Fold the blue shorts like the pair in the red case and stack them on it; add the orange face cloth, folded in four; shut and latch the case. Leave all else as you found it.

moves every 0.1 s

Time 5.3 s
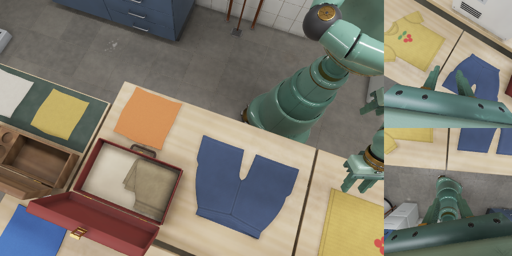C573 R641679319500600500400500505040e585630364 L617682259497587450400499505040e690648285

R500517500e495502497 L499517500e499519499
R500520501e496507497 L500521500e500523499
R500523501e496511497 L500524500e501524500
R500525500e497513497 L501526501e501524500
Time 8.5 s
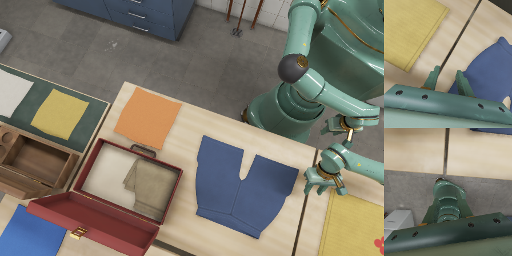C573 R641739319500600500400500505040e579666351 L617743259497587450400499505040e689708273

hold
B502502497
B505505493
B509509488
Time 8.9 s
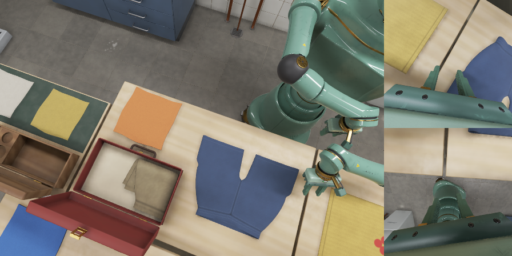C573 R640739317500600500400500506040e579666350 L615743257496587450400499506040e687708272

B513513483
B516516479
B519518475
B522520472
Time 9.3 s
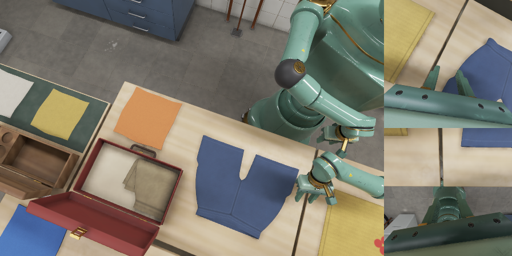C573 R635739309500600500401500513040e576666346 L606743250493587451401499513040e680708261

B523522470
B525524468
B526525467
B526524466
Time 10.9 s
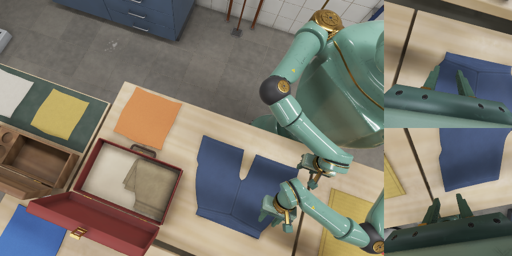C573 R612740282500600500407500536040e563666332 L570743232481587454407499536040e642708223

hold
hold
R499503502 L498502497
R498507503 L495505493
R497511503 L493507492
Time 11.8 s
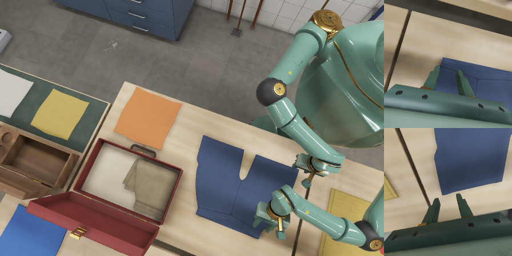C573 R609747283500600500407500536040e561671333 L565748226482587454407499536040e642710225

R497516503 L494511493
R497515502 L496512493500500501500
R498514501 L497513493
R498514501500499500500 L498513495
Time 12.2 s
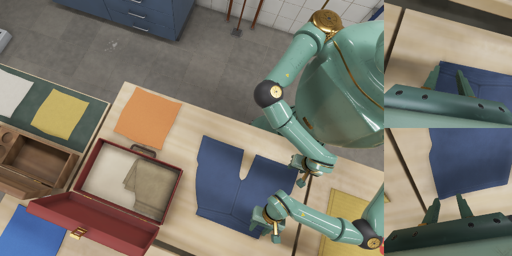C573 R608754284500600500407500536040e561676333 L563754223481587454407499536040e642712226

R499515501 L498513497
R500514501 L499512497
R500513500 L499512498
R501511499 L499511499
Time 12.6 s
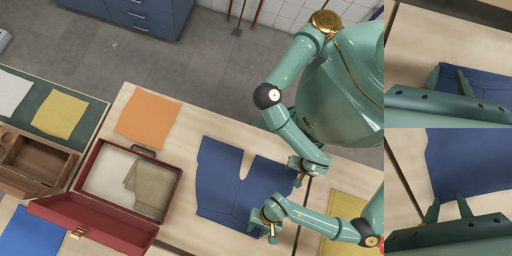C573 R607760284500600500407500536040e561680333 L562759221481587454407499536040e642714227

R501509500 L499510500
R501505501 L500505500
hold
hold
R500503500 L500503500
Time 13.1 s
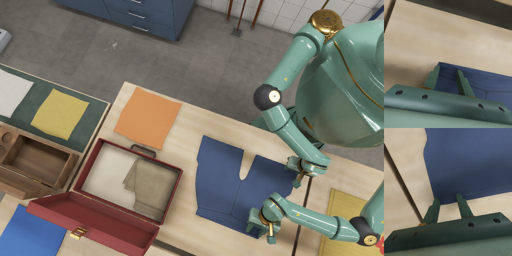C573 R608763284500600500407500536040e562682333 L562762221481587454407499536040e642714228

R500504500 L500504500
L500505500
hold
hold
R500503500500500500497 L500503500501500500497
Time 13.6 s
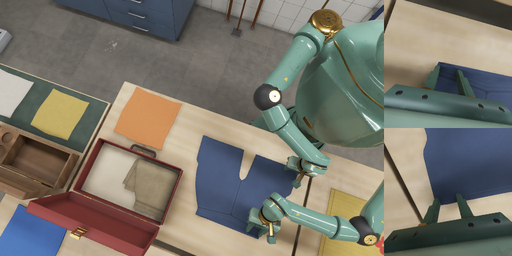C573 R608763284500600500406500535040e562682333 L562762221481586453407499536040e642714228

L500502501501500500508
R500502500500500500497 L500502501500500499497
hold
R500502500500500500497 L500502500501500500497
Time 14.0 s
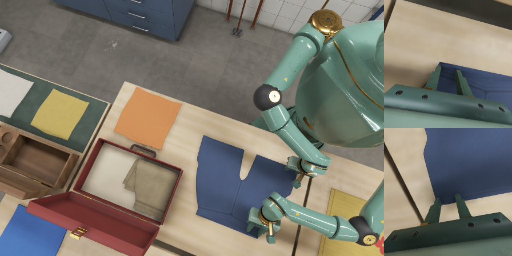C573 R608763284500600500406500535035e562682333 L561762221481586453407499536035e641715228

hold
R500502500500501500497 L500502500500500500497
hold
R499502501500500500497 L501502500500500500497
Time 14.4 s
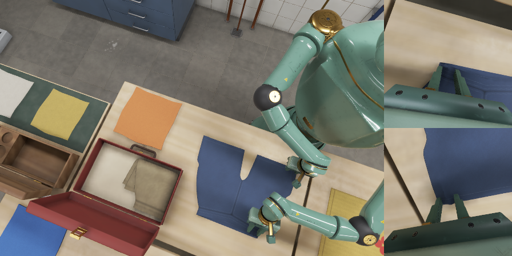C573 R608763284500600500407500536029e562682333 L561762221481586454407499536029e642715228

hold
R500502500500500500497 L500502500501500499497
hold
R500503500500500500497 L500502500500500500497
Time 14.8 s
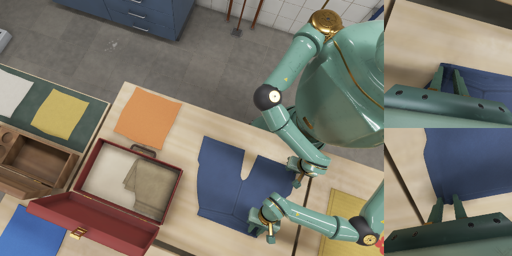C573 R608763284500600500407500536024e562682333 L561762221481587454407499536024e641714228

hold
R500502501500500500497 L501502499500500500497
hold
R499503501500500500497 L500502499501500500497
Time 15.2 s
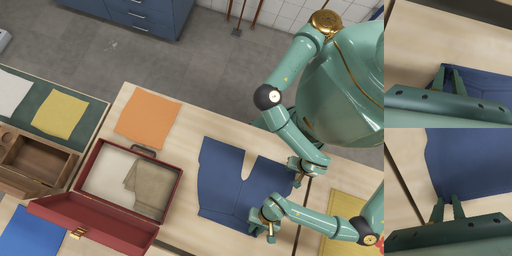C573 R608762284500600499407500536020e562682333 L561762221481586454407498536019e642715228

hold
R500503501501500500497 L500502500500500499497
hold
R500503501500500500497 L500502499500500500497
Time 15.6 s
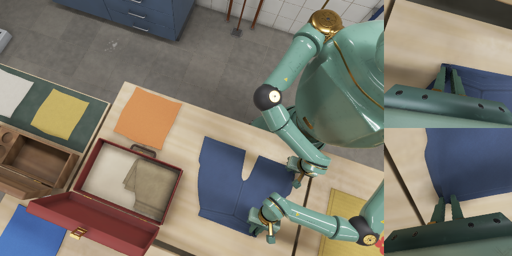C573 R608763284500600500407500536015e562682333 L561762221481587454407499536014e641714228

hold
R500503500500500500497 L501502499500499500497
hold
R500503501501500499497
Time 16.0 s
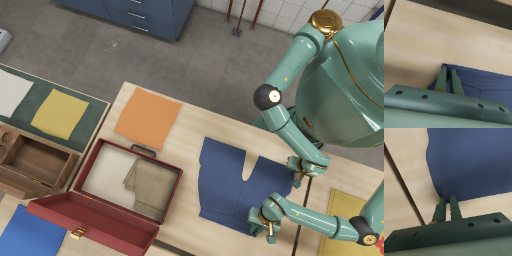C573 R608763284499600499407500536011e562682333 L561762221481587454407499536010e642715228

hold
R500503501500500500500
hold
hold
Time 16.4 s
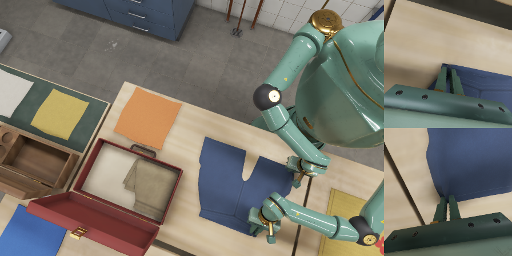C573 R608762284500600499407500536008e562682333 L561762221481587454407498536010e642715228

R500497501500500499497 L500500500500500499497
R499491501 L500498500500500499504
R498486501500500499500 L499495500500500499504
R497483501500500499500 L499492500499500499500
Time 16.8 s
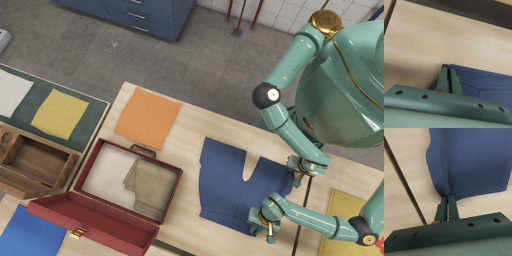C573 R607759284501600499407501535005e560679334 L561761222482587454407500536006e641714228

R495481501500500498497 L499492500499500499500
R494480503 L499492500499500498500
R493479503499500498500 L498492500499500498500
R491478504499500498504 L498491501499500498500
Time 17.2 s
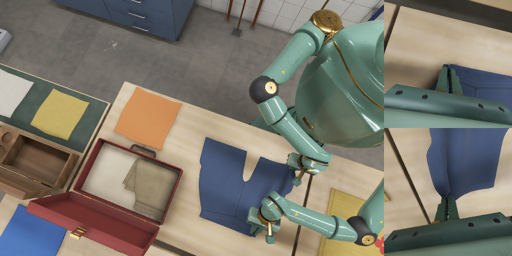C573 R604750284503600498407504535004e557674337 L561757221484587453407502536006e639713228

R489476504500501497500 L498491502499500497500
R487474505500500497500 L498492501499500497500
R486476506499500497500 L497492501499500497500
R485478506499500497500 L497491502498500497500
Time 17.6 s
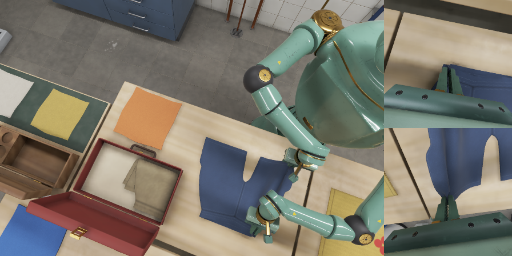C573 R599740287507600496407508536004e551668343 L559754222488587452407507536006e636712229

R485480507499500496500e485496520 L496492503498500497500
R485482507499500495500 L495492502498500496500
R484484508498500495500 L495492501499500496500
R483486508498500495500 L496494502499500496500
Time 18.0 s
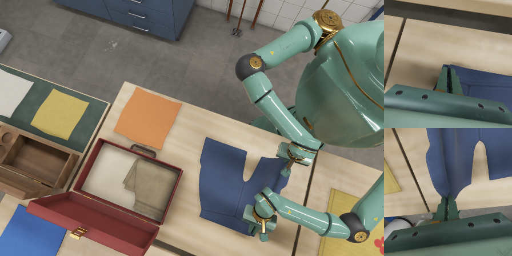C573 R591732290514599494408515535004e544666352 L557750223492586450408513536006e631710231

R484488507499500495500 L497494502498500497500
R483490507499500495500 L497494502498500497500
R483492506499500496500 L497496501499500497500
R485494506499500497500 L496497501499500497500
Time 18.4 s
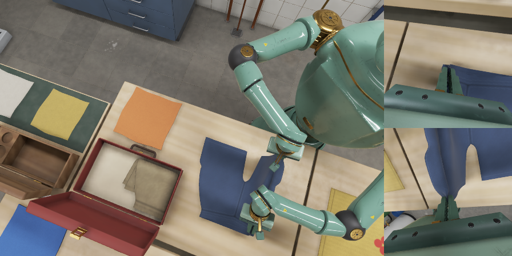C573 R584727292521597492409523535004e540667361 L556748224497586448408518536006e627708233

R491497504
hold
hold
hold
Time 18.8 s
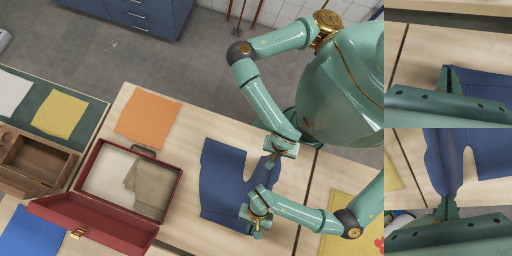C573 R581726293522597491409524535004e539667363 L555748224498585448409520536006e626708234

hold
hold
hold
B502497500
B506493500
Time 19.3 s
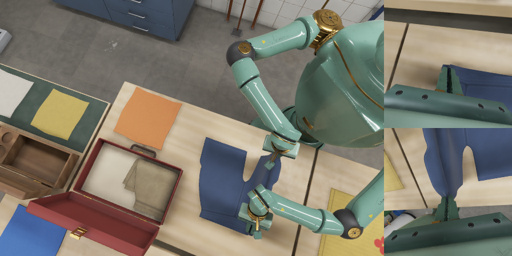C573 R581726294522597491409524535004e538667364 L554748224498585448409519536006e625708234

B511488500
L499500500 B515483500
B517479500
B519476500
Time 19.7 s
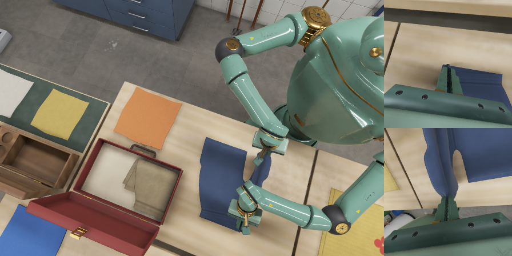C573 R571727297522597491409524535004e530667367 L544748228498585448409520536006e616708237

B520476500
B521476500
B520477501
B517479501
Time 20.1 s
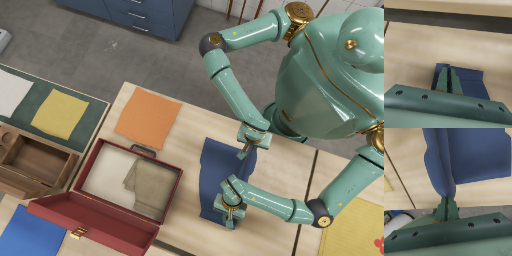C573 R558727302522597491409524535004e517667371 L532748232498585448409520535006e604708242

B514483500
B510487500
B506492500
hold
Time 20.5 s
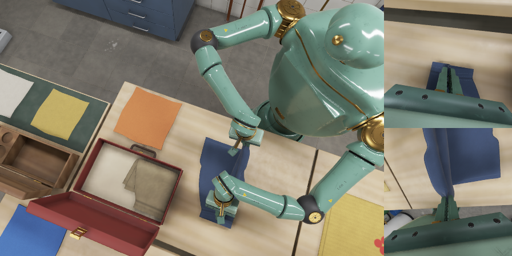C573 R552727304522597491409524535004e510667374 L526748235498585448409520535006e597708245

hold
hold
hold
hold
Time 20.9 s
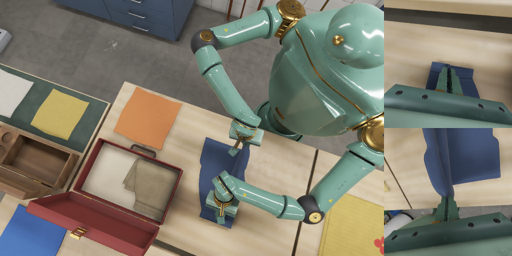C573 R552727304522597491409524535004e510667374 L526748235498585448409520536006e597708245

hold
hold
hold
hold
hold
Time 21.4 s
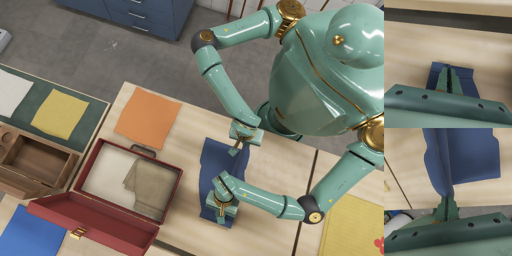C573 R552727304522597491409524535004e510667374 L526748235498585448409520535006e597708245

R496501502499500498500 L500500500499500499500
R490503503499500497500 L499501500499500498500
R487504505498500495500 L498501501499500497500
R486506505498500495500 L498502501498500496500
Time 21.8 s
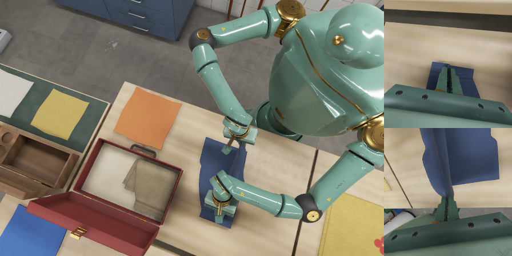C573 R548728306528595489411530534004e508670378 L526748235501585447409523535006e595708246

R485508506498500494500 L499503501498500496500
R484510506498500494500 L498503501498501496500
R483511506498500494500 L498503501498501495500
R483511505497500493500 L498503501498500495500
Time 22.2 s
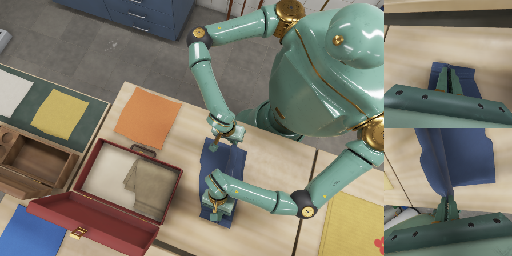C573 R541733308536592486414539533004e506677386 L525750235507583444412531535006e592708249

R485513506497500493500 L497503501498500495500
R487515506497500493500 L497503501498500495500
R488517506497501492500 L498504501498500494500
R489518506497501492500 L498505501497500494500
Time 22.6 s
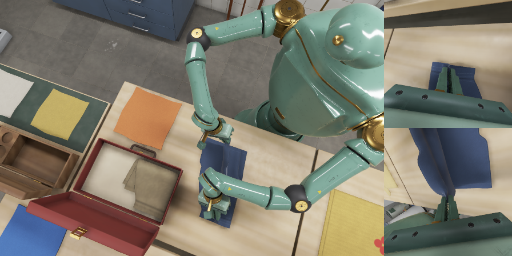C573 R535740310547586481419550531004e506686392 L524752235514580442414540534006e587707253

R489518505497500492500 L498504501497500493500
R489519505497500492500 L499504501497501493500
R490518504497500492500 L499504501497500494500
R492517503497500492500 L499504501498500494500
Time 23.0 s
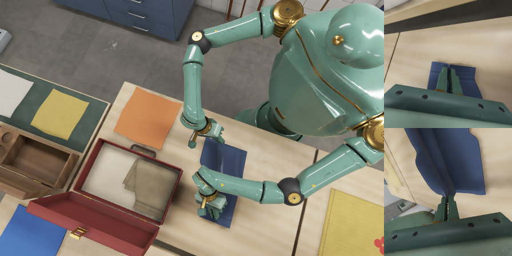C573 R530748312557579477426562528004e507694396 L523754236522576439419549532006e583706259

R493517502498500493500 L499503501498500494500
R494517501498500494500 L499503501498500495500
R495516502498500494500 L498503501498501496500
R495514502498500495500 L499502501498501496500
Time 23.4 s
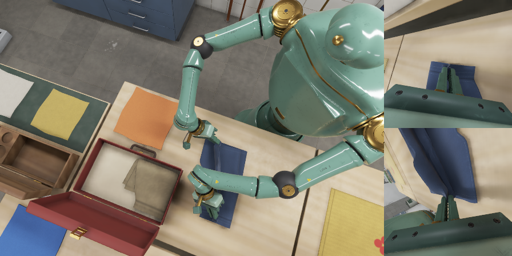C573 R527756313565572475433569526004e509701395 L522756236528572436423556531006e579705265

R497508501 L500501501
hold
hold
hold
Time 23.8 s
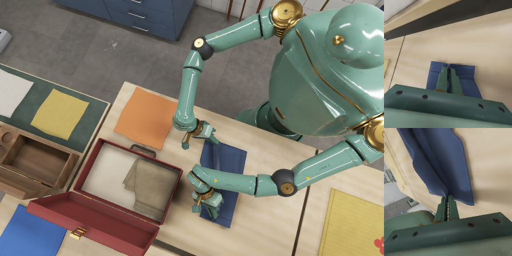C573 R527757313565571475433570525004e510703395 L522756236528571436424557530006e578705266

R504492499500500501500 L501497500500500501500
R509485497501500502500 L502495499501500502500
R513480495501500503500 L503493499501500502500
R515479494501500503500 L504493499501500503500
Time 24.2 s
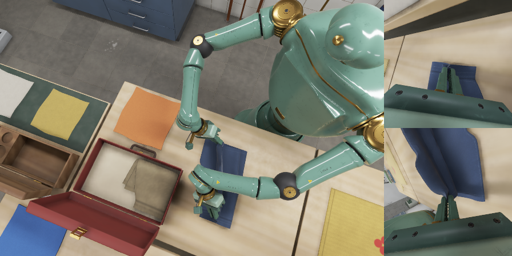C573 R531750311563574475431567526004e509700395 L523754236526573437422555531006e579705263

R516478495502500503500 L505492499501499503500
R518477495502500503500 L507492499501499503500
R520477494502500504500 L507492499501500503500
R522477493501500504500 L507491498501500504500
